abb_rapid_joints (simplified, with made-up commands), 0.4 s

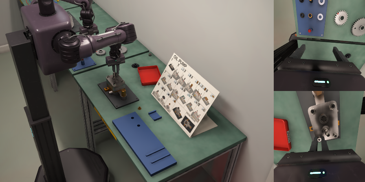R joints 89 -4 -117 81 -63 3 -87, 421 69 86, 0 0 -100, -99 12 0, 12. L joints 103 80 -116 119 -77 -5 39, 372 355 171, 0 0 -100, 100 1 0, 98. Torso joints 895. Base. Camera -247 -1406 1256, 38 68 -63, 87 -49 0
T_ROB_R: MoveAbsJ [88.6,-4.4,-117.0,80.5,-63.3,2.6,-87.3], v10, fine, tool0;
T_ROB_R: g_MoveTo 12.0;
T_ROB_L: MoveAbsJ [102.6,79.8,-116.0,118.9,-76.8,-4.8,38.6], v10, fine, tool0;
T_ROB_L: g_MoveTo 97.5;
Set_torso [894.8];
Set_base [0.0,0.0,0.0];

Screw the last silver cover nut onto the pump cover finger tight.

T_ROB_R: MoveAbsJ [81.0,-1.3,-107.1,78.4,-71.6,-5.8,-38.4], v100, fine, tool0;
T_ROB_R: g_MoveTo 0.0;
T_ROB_L: MoveAbsJ [102.6,79.9,-116.0,119.0,-76.8,-4.9,38.6], v10, fine, tool0;
Set_base [-0.2,-0.1,0.0];
